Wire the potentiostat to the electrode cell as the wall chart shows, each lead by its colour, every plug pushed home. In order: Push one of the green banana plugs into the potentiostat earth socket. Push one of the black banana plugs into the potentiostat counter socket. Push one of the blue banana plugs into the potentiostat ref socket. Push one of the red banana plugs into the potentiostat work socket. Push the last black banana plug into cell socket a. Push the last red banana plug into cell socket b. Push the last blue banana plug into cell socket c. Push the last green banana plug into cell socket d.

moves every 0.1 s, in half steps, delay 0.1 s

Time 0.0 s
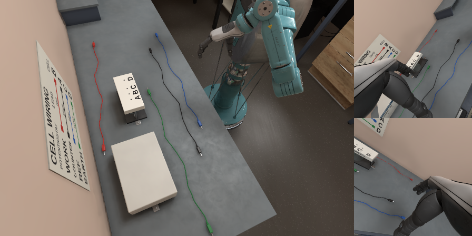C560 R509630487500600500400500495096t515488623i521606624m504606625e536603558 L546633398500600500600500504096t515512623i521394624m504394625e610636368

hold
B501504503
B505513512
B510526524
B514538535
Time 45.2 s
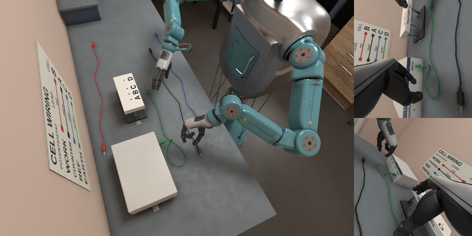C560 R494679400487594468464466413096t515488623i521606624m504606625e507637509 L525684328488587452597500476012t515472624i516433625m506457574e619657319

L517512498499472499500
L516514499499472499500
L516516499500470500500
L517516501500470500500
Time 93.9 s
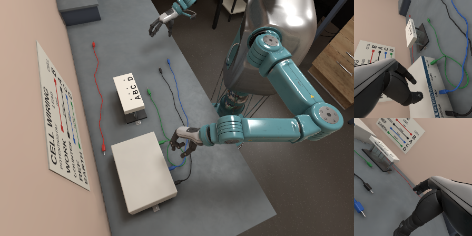C560 R490679482470594483419466452096t515488623i521606624m504606625e566637562 L512668312470587462578500438013t515473624i515433626m506456574e615626322

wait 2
E504500
E524497
E554494
E583491
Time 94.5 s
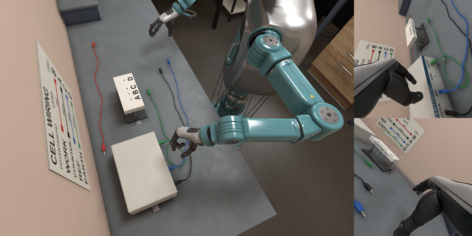C560 R490679482470594483419466452096t515488623i521606624m504606625e566637562 L512668312470587462578500438013t515473624i515433626m506456574e615626322

E596489
E588490
E561493
hold
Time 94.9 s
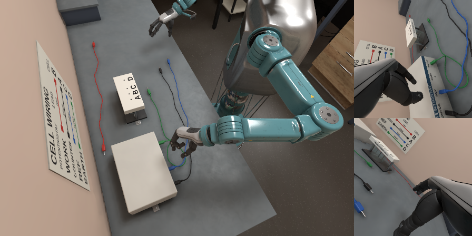C560 R490679482470594483419466452096t515488623i521606624m504606625e566637562 L512668312470587462578500438013t515473624i515433626m506456574e615626322

hold
hold
hold
hold
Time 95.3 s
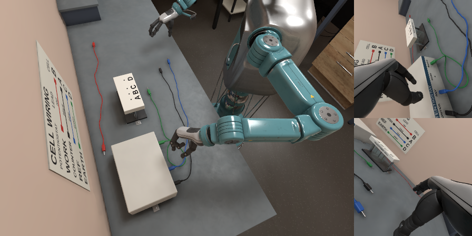C560 R490679482470594483419466452096t515488623i521606624m504606625e566637562 L512668312470587462578500438013t515473624i515433626m506456574e615626322

hold
L485500508503494500500
L470500517504490498500
L457500524504486498500
L448500524507482498500
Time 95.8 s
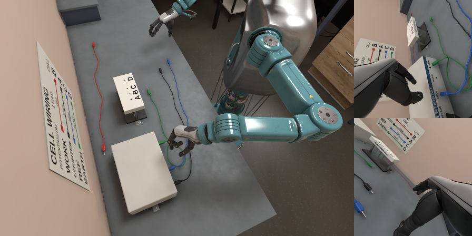C560 R490679482470594483419466452096t515488623i521606624m504606625e566637562 L510668314472588462580501440013t515473624i515433626m506456574e612625321

L442500529507478498500
L435498531507476498500e431496486
L430498530508474499500
L431500526510474498500
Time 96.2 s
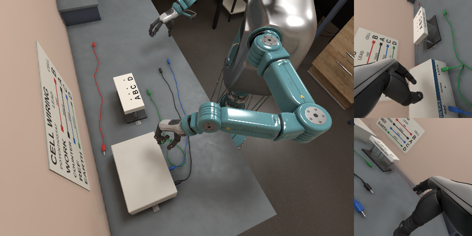C560 R490679482470594483419466452096t515488623i521606624m504606625e566637562 L498668319479590463588501453013t515473624i515433626m506456574e599622318

L434502523510476498500
L434504523507476498500
L434504520507474498500
L435504519507474498500
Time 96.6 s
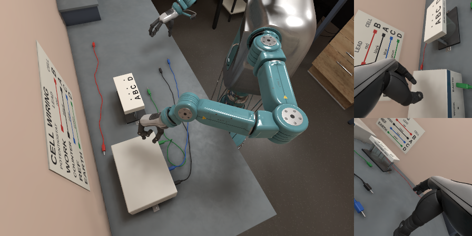C560 R490679482470594483419466452096t515488623i521606624m504606625e566637562 L484668325487593466595502470013t515473624i515433626m506456574e583622317

L435504516507476498500
L433506514506476499500
L432510513503476500500
L430516512500476500500
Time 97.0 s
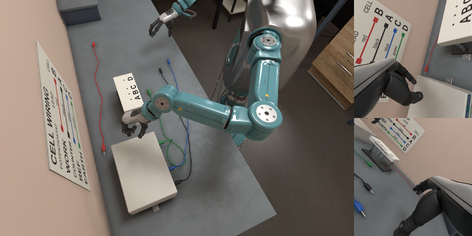C560 R490679482470594483419466452096t515488623i521606624m504606625e566637562 L470669328495595469599501488013t515473624i515433626m506456574e566623320

L429522513499476502500e422502534
L429526513499476502500
L429528511499476502500
L433534509499476502500
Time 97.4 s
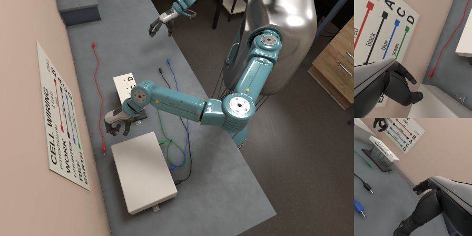C560 R490679482470594483419466452096t515488623i521606624m504606625e566637562 L455673331500595469600501506013t515473624i515433626m506456574e549624327

L438536508499476502500
L448538503499476502500
L457540498499484502500
L464544496499492502500
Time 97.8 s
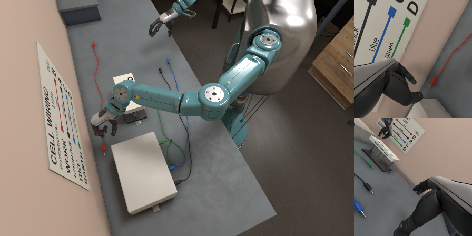C560 R490679482470594483419466452096t515488623i521606624m504606625e566637562 L443681332506595470597501524013t515473624i515433626m506456574e535628338

L472548493499496502500
L478546495499496502500
L484540494
L487532497
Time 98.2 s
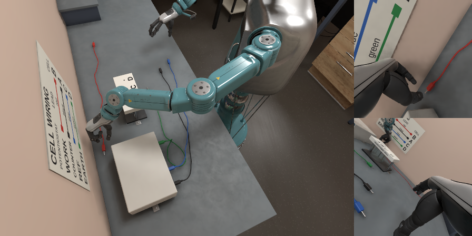C560 R490679482470594483419466452096t515488623i521606624m504606625e566637562 L436691331507595470596502529013t515473624i515433626m506456574e528632347

L493518496500500500500
hold
hold
hold
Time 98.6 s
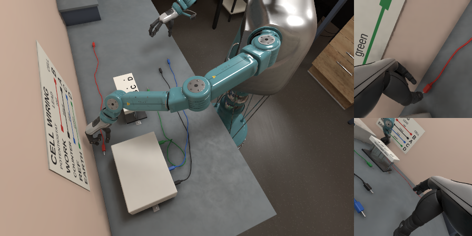C560 R490679482470594483419466452096t515488623i521606624m504606625e566637562 L435695331508595470596502529013t515473624i515433626m506456574e526634350

L497510497503500500500
L494518498
L494524498503500500500
L496524499
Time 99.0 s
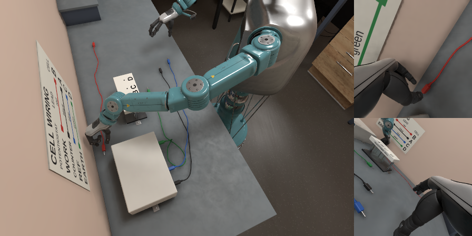C560 R490679482470594483419466452096t515488623i521606624m504606625e566637562 L434697331508595471596501529013t515473624i515433626m506456574e525636352

L496522499
L497520500
L497518500
L498516499
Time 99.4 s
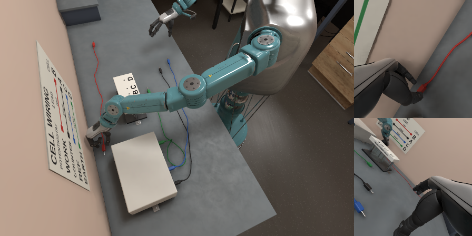C560 R490679483470594483419466452096t515488623i521606624m504606625e566637562 L433702330508596472596501529013t515473624i515433626m506456574e523638355

L498516499
L500514497
L500510500
L502508501
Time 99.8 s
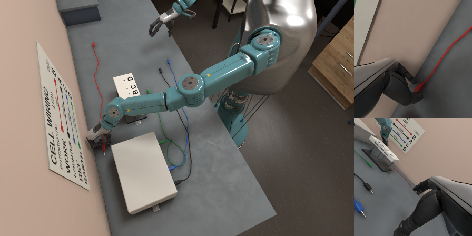C560 R490679482470594483419466452096t515488623i521606624m504606625e566637562 L433705330508596472596501529013t515473624i515433626m506456574e522640357

L502506501
L501504498
L500502500
hold
hold
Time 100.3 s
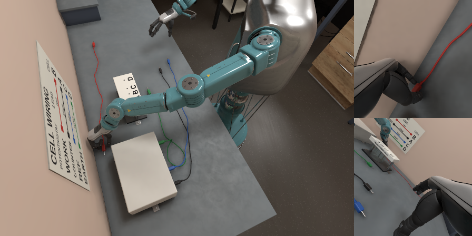C560 R490679482470594483419466452096t515488623i521606624m504606625e566637562 L433706330508596472596501529013t515473624i515434626m506456574e522641358

Lt500496500i500506500
hold
Lt500496500i500507499
Lt500496500i501507499
Li501506500
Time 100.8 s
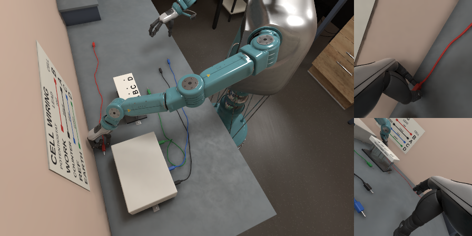C560 R490679482470594483419466452096t515488623i521606624m504606625e566637562 L433706330508596472596501529006t515469624i516440625m506456574e522641358

Lt500496500
Lt501495498i501505498
L500494500t502482493i503517492m500500498
L502482501t503471487i505528485m500500497
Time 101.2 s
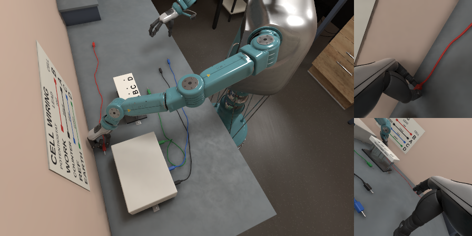C560 R490679482470594483419466452096t515488623i521606624m504606625e566637562 L433706330508596472596501529002t515467624i516443625m506456574e522641358

L504468501t503471487m500500497e507474472
L509462502t502479492i504521490m500500497
L516460508t502487496i502514494m500500497
L527456517i502513495m500500497
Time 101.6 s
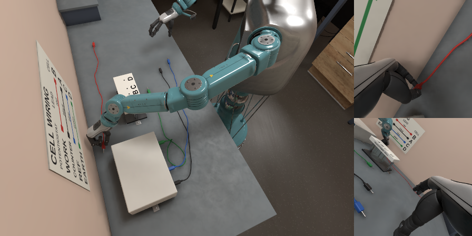C560 R490679482470594483419466452096t515488623i521606624m504606625e566637562 L434700331508596471596501529001t515466623i516444625m506456570e524636353

L536460525t503485495i503515494m500500497
L542470527t503481493i503518492m500500497
L545482530501502498500t503478492i503521490m500500497
L548490530501506498500t503475490i502525487m500500497
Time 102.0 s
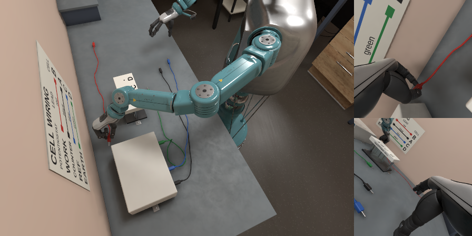C560 R490679482470594483419466452096t515488623i521606624m504606625e566637562 L442692336507596471596502529001t515466623i520444625m507456566e531631342

L550494531500508500500t505473488i503527485m500500497
L551496530500506500500t506470486i505530483m500499498
L552498531501506498500
L555498531501506498500t506469486i506529484
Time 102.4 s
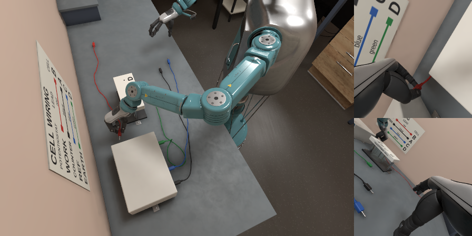C560 R490679482470594483419466452096t515488623i521606624m504606625e566637562 L453691342505596471597502524001t514465623i516444625m507455563e539630334

L559498529500508497500
L561496527501508498500
L559496523501506498500
L557494516501506498500
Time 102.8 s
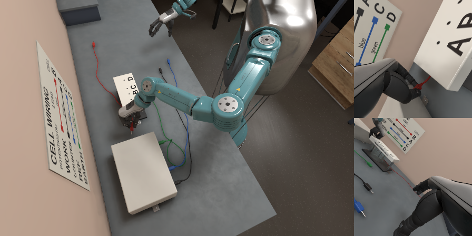C560 R490679482470594483419466452096t515488623i521606624m504606625e566637562 L465690348504596471598502519001t514465623i516444625m507455563e547628329

L556494511501510498500
L557494506501518498500
L558494502501524498500t506475490i505523489m500500499
L558492502501526498500t505483494i503517493
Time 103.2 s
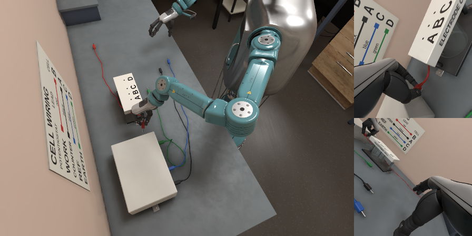C560 R490679482470594483419466452096t515488623i521606624m504606625e566637562 L477689351501596471600501509001t514465624i516444625m507455563e556626323

L559490505501526498500t505485495i503514494
L560490506501526498500t502486496i502513495
L560490503501526498500t501487496e568490484
L556490502501524498500t500487496
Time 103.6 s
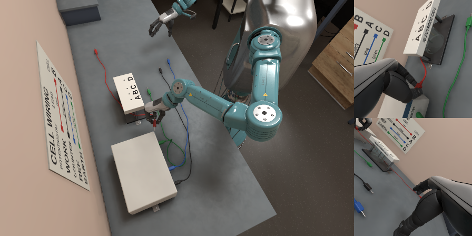C560 R490679482470594483419466452096t515488623i521606624m504606625e566637562 L489687351496596472600501490002t518466624i516444625m507455562e569623319

L550490503501522498500
L546490502501520498500
L540492502501516498500
L533494501500512500500
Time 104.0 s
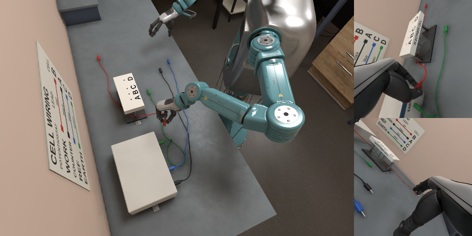C560 R490679482470594483419466452096t515488623i521606624m504606625e566637563 L500685352493596473597500475002t518466624i516444625m507455562e583620317

L521496500500508500500
Lt499487496m500500501e514504499
hold
hold
